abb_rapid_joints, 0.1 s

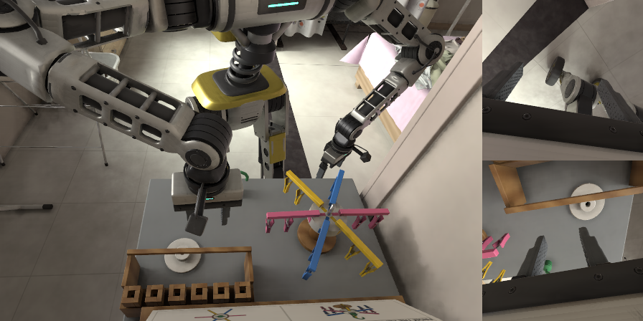R joints 109 62 -123 116 -89 71 69, 383 -277 926, 0 1 -100, -31 -95 -1, 48. L joints 48 54 -117 108 -147 48 -81, 218 250 642, 0 0 -100, 26 -97 0, 110. Torso joints 435. Base. Camera 642 -372 1405, -57 34 -74, 43 90 7
T_ROB_R: MoveAbsJ [108.6,62.4,-123.3,116.3,-89.2,71.2,68.9], vmax, fine, tool0;
T_ROB_R: g_MoveTo 47.9;
T_ROB_L: MoveAbsJ [47.7,53.9,-117.1,107.5,-146.7,48.3,-81.5], vmax, fine, tool0;
T_ROB_L: g_MoveTo 110.0;
Set_torso [434.7];
Set_base [0.0,0.0,0.0];

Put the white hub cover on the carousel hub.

T_ROB_R: MoveAbsJ [106.0,68.0,-122.7,115.2,-92.2,71.4,66.9], vmax, fine, tool0;
Set_base [0.0,-0.1,0.0];
